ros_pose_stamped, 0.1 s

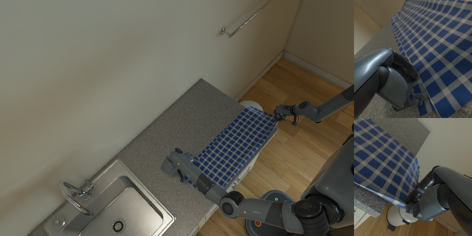R 435 -289 945, -1 1 -100, 100 0 -1, 0, tips 16 38 123, 24 49 124, 6 51 124, -13 47 121. L 633 283 927, 0 -1 -100, 3 100 -1, 34, tips 17 -22 123, 26 -72 124, 6 -72 125, -15 -73 121. Camera 250 567 2276, 42 -30 -86, -71 -70 -11
right_pose: {position: {x: 0.4352, y: -0.2891, z: 0.9449}, orientation: {x: -0.708, y: -0.706, z: 0.000, w: 0.004}}
right_gripper: {position: 0.0000}
right_thumb: {thumb_x: 0.0159, thumb_y: 0.0377, thumb_z: 0.1232}
right_index: {index_x: 0.0236, index_y: 0.0490, index_z: 0.1244}
right_middle: {middle_x: 0.0056, middle_y: 0.0505, middle_z: 0.1241}
right_ring: {ring_x: -0.0126, ring_y: 0.0474, ring_z: 0.1205}
left_pose: {position: {x: 0.6331, y: 0.2831, z: 0.9266}, orientation: {x: 0.017, y: 1.000, z: -0.006, w: 0.002}}
left_gripper: {position: 0.0339}
left_thumb: {thumb_x: 0.0172, thumb_y: -0.0215, thumb_z: 0.1233}
left_index: {index_x: 0.0258, index_y: -0.0716, index_z: 0.1243}
left_middle: {middle_x: 0.0056, middle_y: -0.0721, middle_z: 0.1246}
left_ring: {ring_x: -0.0149, ring_y: -0.0726, ring_z: 0.1214}

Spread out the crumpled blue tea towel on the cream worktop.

right_pose: {position: {x: 0.4353, y: -0.2893, z: 0.9446}, orientation: {x: -0.708, y: -0.706, z: 0.000, w: 0.004}}
right_thumb: {thumb_x: 0.0216, thumb_y: 0.0702, thumb_z: 0.1071}
right_index: {index_x: 0.0217, index_y: 0.0295, index_z: 0.1146}
right_middle: {middle_x: 0.0056, middle_y: 0.0423, middle_z: 0.1193}
right_ring: {ring_x: -0.0121, ring_y: 0.0473, ring_z: 0.1205}
left_pose: {position: {x: 0.6330, y: 0.2841, z: 0.9235}, orientation: {x: 0.017, y: 1.000, z: -0.006, w: 0.001}}
left_gripper: {position: 0.0342}
left_thumb: {thumb_x: 0.0171, thumb_y: -0.0210, thumb_z: 0.1233}
left_index: {index_x: 0.0256, index_y: -0.0717, index_z: 0.1243}
left_middle: {middle_x: 0.0056, middle_y: -0.0724, middle_z: 0.1241}
left_ring: {ring_x: -0.0147, ring_y: -0.0727, ring_z: 0.1214}
